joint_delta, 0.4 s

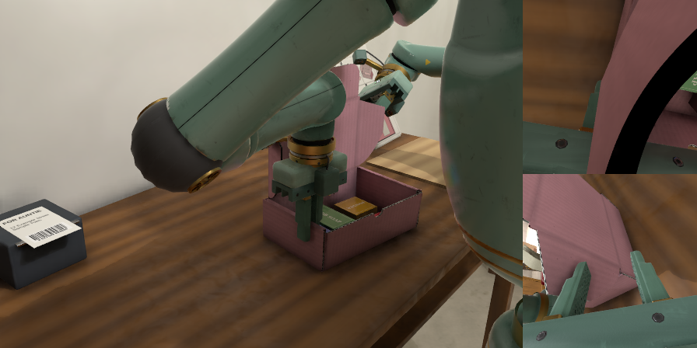R joints 50 13 -39 51 132 -109 -25, 487 -40 144, -34 82 -47, 86 7 -50, 46. L joints 32 45 -63 121 79 -110 110, 311 193 56, 0 0 -100, 17 -99 0, 9. Torso joints 390. Base. Camera -317 619 463, 81 -44 -38, -48 -88 0

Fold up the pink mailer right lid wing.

R514474498456511482481501 L497497499493494505498491 B500500500
